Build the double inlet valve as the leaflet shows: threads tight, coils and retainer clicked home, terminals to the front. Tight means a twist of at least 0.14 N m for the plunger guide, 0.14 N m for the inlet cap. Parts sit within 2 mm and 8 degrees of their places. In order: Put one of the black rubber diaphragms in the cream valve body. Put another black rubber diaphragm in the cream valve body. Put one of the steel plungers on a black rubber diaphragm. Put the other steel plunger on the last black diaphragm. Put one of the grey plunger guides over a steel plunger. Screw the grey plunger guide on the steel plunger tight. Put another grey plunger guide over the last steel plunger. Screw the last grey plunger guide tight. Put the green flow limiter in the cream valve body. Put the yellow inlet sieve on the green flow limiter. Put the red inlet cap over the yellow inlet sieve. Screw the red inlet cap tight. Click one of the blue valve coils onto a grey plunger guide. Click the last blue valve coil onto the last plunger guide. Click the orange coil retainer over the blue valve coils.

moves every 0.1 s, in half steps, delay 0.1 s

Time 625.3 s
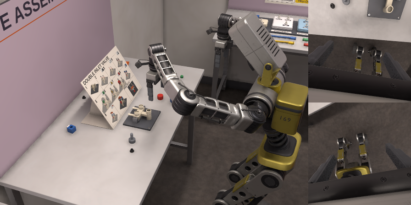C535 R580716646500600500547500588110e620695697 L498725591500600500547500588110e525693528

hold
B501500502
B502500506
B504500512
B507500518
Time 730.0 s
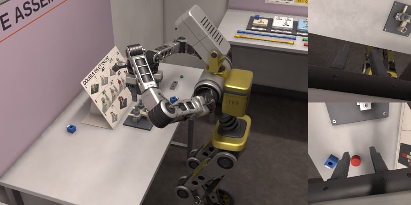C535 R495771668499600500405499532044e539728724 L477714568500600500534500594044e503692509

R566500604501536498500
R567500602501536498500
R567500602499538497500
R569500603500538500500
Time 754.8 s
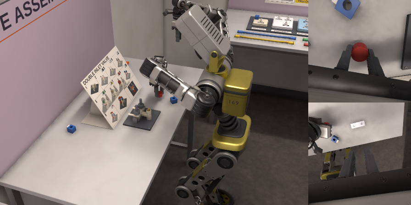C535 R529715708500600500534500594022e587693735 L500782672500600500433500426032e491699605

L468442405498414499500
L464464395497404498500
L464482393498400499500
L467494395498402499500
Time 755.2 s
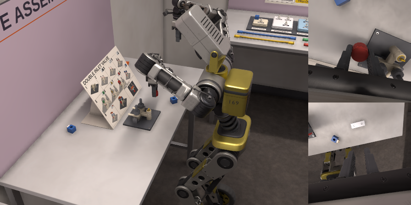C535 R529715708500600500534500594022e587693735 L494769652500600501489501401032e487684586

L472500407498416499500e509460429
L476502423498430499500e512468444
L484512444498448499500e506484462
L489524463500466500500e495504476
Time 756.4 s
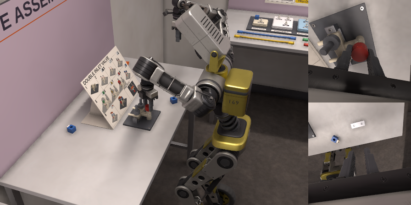C535 R529715708500600500534500594022e587693735 L486773626500600501564500423032e487677566

L502506501500524500500
L500506500500536500500
L500506500500550500500
L500504500500560500500
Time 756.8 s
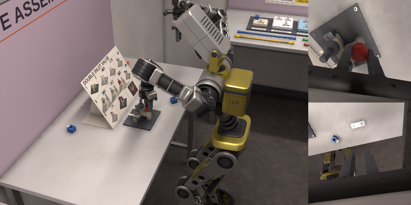C535 R529715708500600500534500594022e587693735 L486774626501600500545500410032e485679566

L500502500500564500500
L500502500500562500500
L500502500500552500500
L500502500500538500500
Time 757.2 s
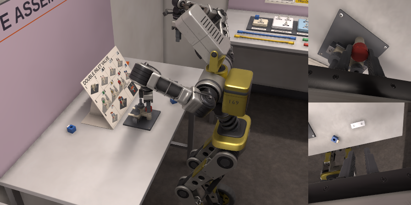C535 R529715708500600500534500594022e587693735 L486775626501600500499500400032e483683564

L500504500500520500500
L500506500
L500504500500502500500
hold
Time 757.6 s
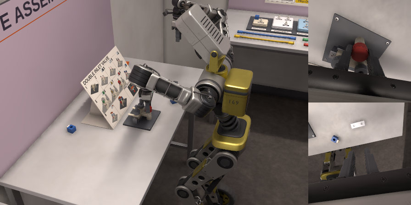C535 R529715708500600500534500594022e587693735 L486776626500600500486500401032e482685564

hold
L500502500500516500500
L500502500500536500500
L502502501500564500500
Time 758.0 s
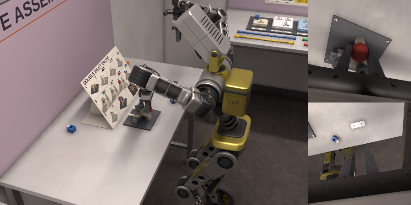C535 R529715708500600500534500594022e587693735 L486776626500600500477500403032e481685564

L502502501500590500500
L502502501500606500500e491520492
L502502501500610500500e492520493
L502502501500612500500e491520492
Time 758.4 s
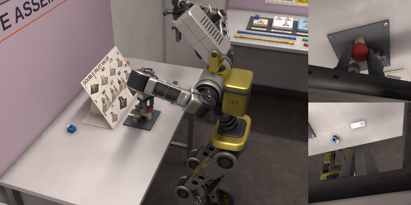C535 R529715708500600500534500594022e587693735 L486776626500600499415500447032e479690562

L500502500500614500500e491520492
L500502500500614500500e492520493
L500502500500612500500e492520493
L500502500500610500500e491518495
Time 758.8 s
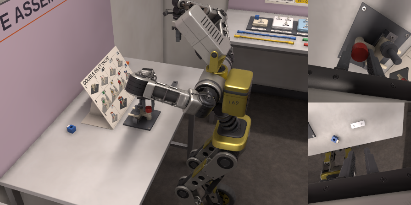C535 R529715708500600500534500594022e587693735 L486776626500600500402500520032e478693560

L500502500500612500500e493518496
L500502500500612500500e494518494
L500502500500612500500e496516495
L500502500500612500500e496516495
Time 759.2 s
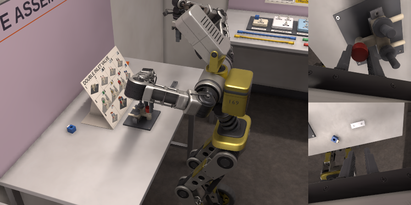C535 R529715708500600500534500594022e587693735 L487776626500600500459500591032e476698559

L500502500500612500500e496516495
L500502500500612500500e495514497
L500502500500612500500e495514497
L500502500500612500500e498514496
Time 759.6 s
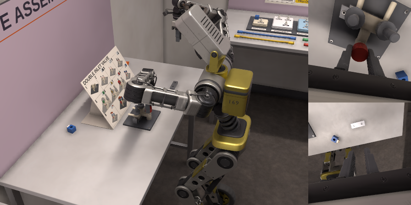C535 R529715707500600500534500594022e587693735 L487776626499600500541500591032e475701558

L500502500500610500500e498514496
L500502500500608500500e497512498
L500502500500602500500e497510498
L500502500500578500500e498508499
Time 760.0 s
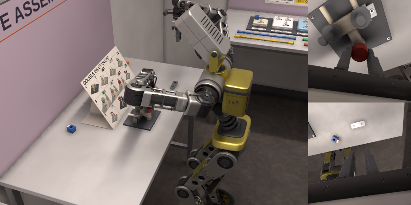C535 R529714707500600500534500594022e587693735 L486776626499600500591500542032e475703557

L500502500500548500500
L502502501500524500500
hold
hold
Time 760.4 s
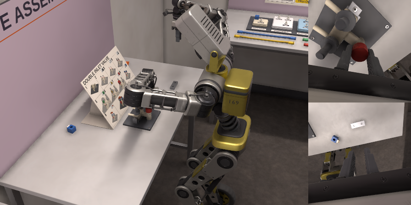C535 R529715708500600500534500594022e587693735 L486776626499600500599501510032e474704557

L502502501500500500514
L502502501500500500509
hold
hold
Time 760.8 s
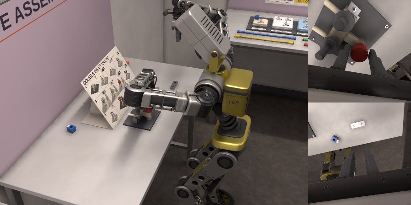C535 R529715708500600500534500594022e587693735 L487776626499600500599501510041e474704557

L498500499500496500500
L498500499500484500500
L500500500500466500500
L500498500500436500500
